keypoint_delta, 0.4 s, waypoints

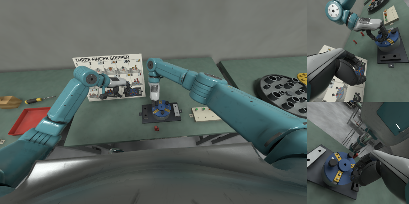R 12 538 333, -1 100 3, -9 3 -100, 14, tips 16 30 124, 24 60 126, 6 60 125. L -173 479 357, 0 100 0, -71 0 -70, 30, tips 15 -24 124, 24 -70 125, 6 -69 125. Base. Camera 650, 0 85 53, 100 0 0

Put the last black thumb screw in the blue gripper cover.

R498507503502501481505499509t500513496i498493497m500492497 L500500500t500500500i500500500m500499500
